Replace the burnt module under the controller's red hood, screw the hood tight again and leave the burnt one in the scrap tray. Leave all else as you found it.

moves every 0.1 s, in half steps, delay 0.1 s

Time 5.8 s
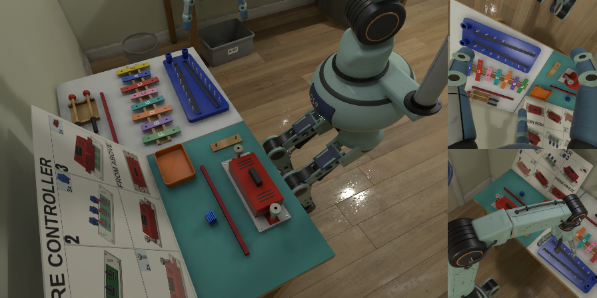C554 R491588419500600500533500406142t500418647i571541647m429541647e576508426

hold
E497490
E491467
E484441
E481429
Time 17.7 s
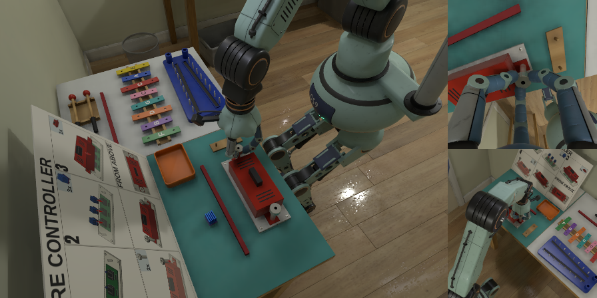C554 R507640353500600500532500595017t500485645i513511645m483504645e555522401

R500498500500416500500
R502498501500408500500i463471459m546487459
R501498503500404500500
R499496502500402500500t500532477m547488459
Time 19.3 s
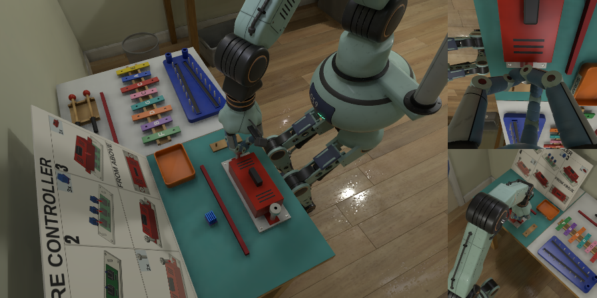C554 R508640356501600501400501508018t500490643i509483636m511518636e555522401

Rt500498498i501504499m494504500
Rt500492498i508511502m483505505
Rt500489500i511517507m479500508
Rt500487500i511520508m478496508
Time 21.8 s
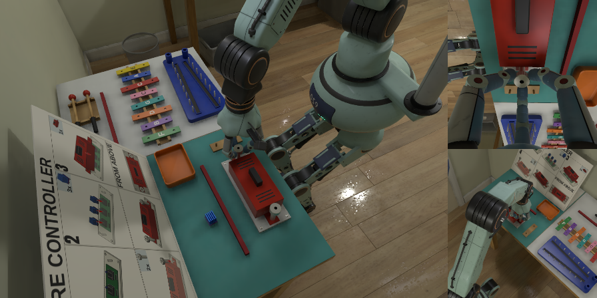C554 R507639353500600500400500508021t500480647i516509647m484509647e555522401

Rt500508497i491495495m509495495
Rt500513494i486492491m515492491
Rt500514493i484491490m516491490
Rt500513494
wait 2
R500498500500488500500
R500498500500476500500
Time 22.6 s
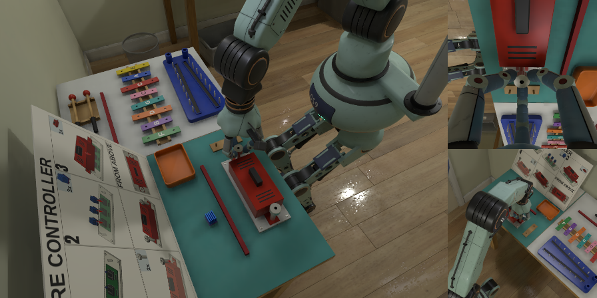C554 R507639353500600500400500508018t500482646i514508646m485509646e555522401

R500498500499462502500
R500498500499448502500
R500498500500434500500
R500500500500426500500
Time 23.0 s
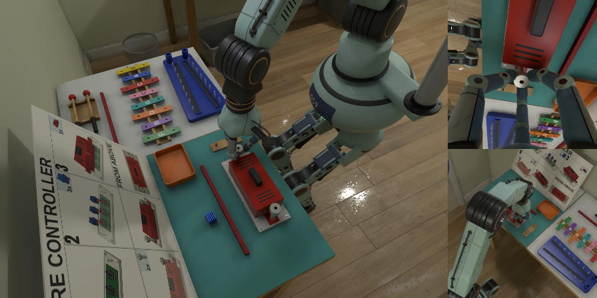C554 R507639353500600500404500474018t500482646i514509646m485508646e555522401

R500500500500430500500
R500498500500438500500
R500500500500444500500
R500500500500450500500
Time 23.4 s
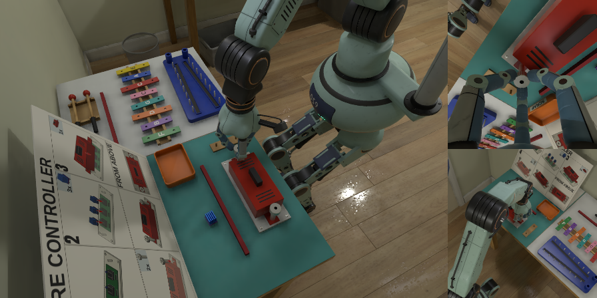C554 R507639353500600500428500430018t500482646i514509646m485508646e555522401

R500498500500468500500
hold
hold
R500500500500488500500i486490491
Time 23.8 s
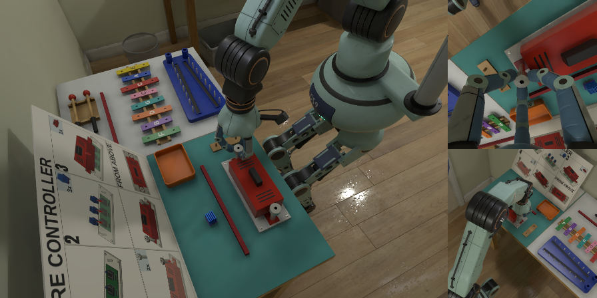C554 R507639353500600500443500418018t500482646i514509646m485508646e555522401

R500498500500474500500
R499498502500462500500
R499498502500450500500
R500498500500434500500
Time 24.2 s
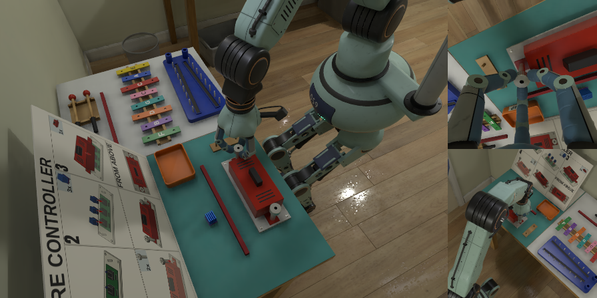C554 R507639353500600500459500409018t500482646i515508646m485508646e555522401

R500498500500424500500
R500498500500432500500
R498498499500440500500
R498498499500444500500
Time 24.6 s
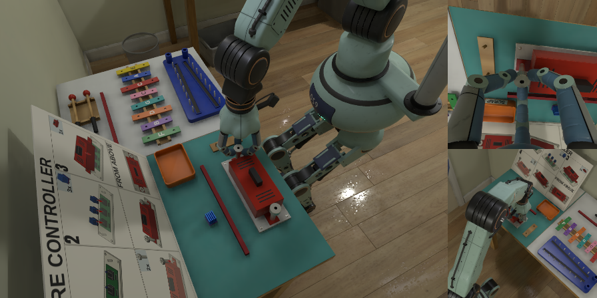C554 R507639353500600500514500401018t500482646i515508646m485509646e555522401

R498500499499448502500
R498500499499468502500
hold
hold
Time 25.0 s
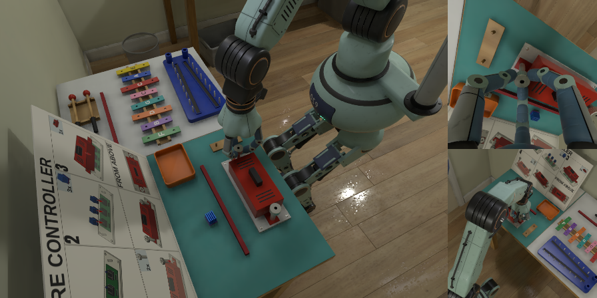C554 R507639352500600500543500410018t500482646i515508646m486509646e555522401

R500500500500490500500i484491491m514491492
R500500500500476500500
R497500501500462500500
R497500501500448500500
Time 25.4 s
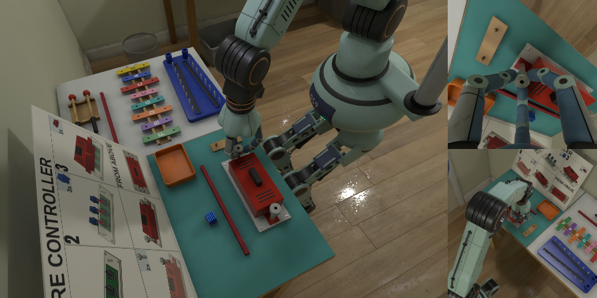C554 R507639353500600500554500416018t500482646i515509646m486509646e555522401

R498500499500434500500
R498500499500424500500
R498500499500416500500
R498500499500410500500
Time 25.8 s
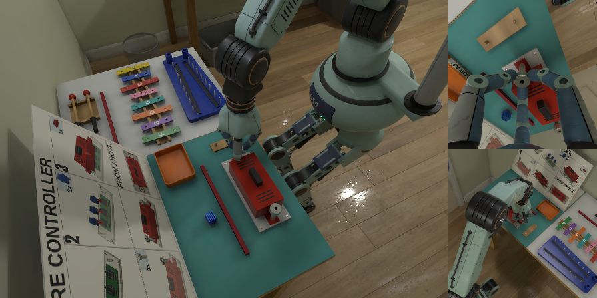C554 R507639353500600500585500447018t500482646i515509646m486509646e555522401

R498500499500408500500
R498500499499406502500
R498500499499408502500
R498500499500416500500
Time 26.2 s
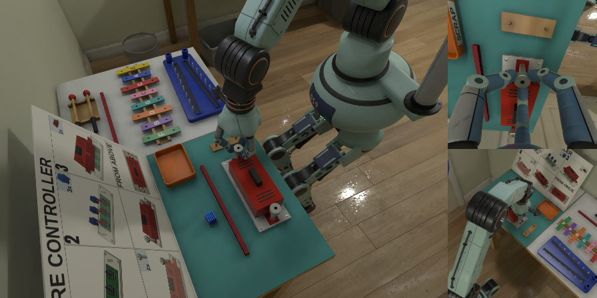C554 R507639353500600500597500522018t500483646i515509646m485509646e555522401

R498500499500448500500
R498500499500482500500
hold
R499500497500500500500
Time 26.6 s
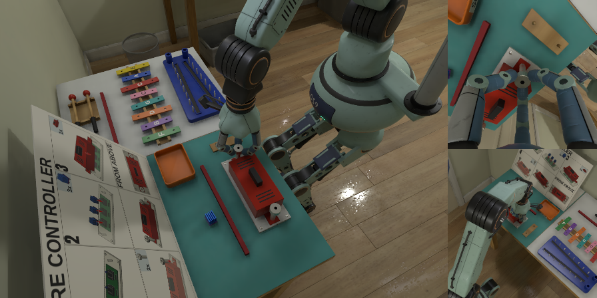C554 R507639353500600500585500552018t500483646i514509646m485509646e555522401

hold
R498498499
hold
R499496497
hold
R498496499
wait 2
Rt500506498i492494496m508495496
R499498497t500499500i499500500m501500500
R498500499t500498500i502501500m498501500
R498500499500502500500t500496500i503502500m496502500
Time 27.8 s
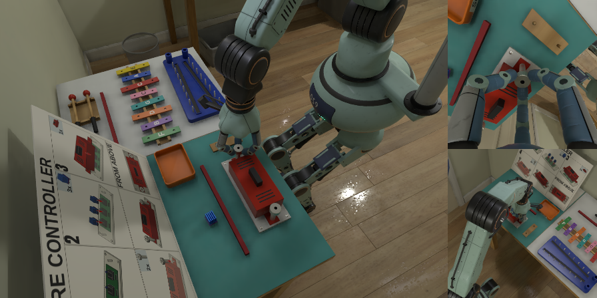C554 R507639353500600500585500552021t500482646i516510647m484510647e555522401

R500500500500512500500t500494500i505502499m495502499
R500500500500524500500i506502499m495502499
R500500500500538500500i504501500m497501500
R500500500500552500500
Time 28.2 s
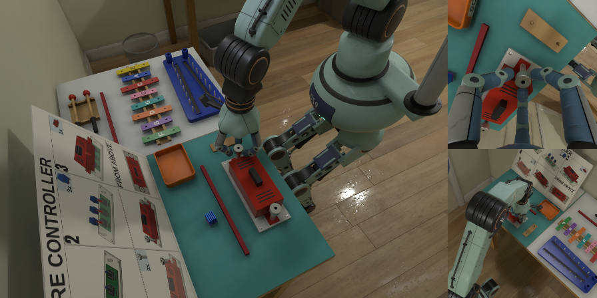C554 R507639353500600500591500541032t500476646i520512646m479512646e555522401

R500500500500568500500
R502500501500578500500
R502500501500590500500
R500500500500602500500
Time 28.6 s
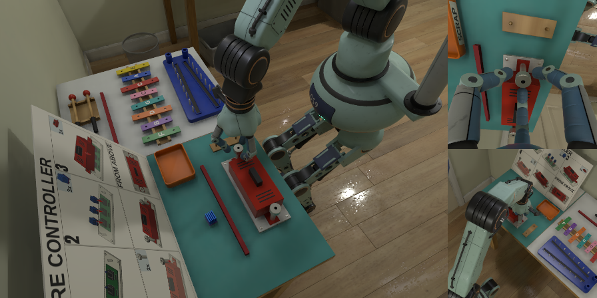C554 R507639353500600500600500497034t500475646i522513646m478512646e555522401

R500500500500606500500
R500500500500606500500
R500500500500604500500
R500500500500606500500
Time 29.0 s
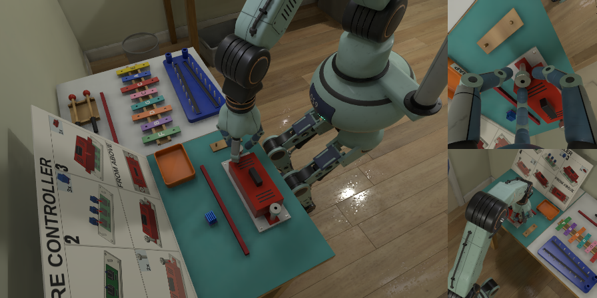C554 R507639353500600500562500421034t500475646i522513646m478512646e555522401

R500500500500608500500
R500500500500606500500
R500500500500604500500
R500500500500606500500
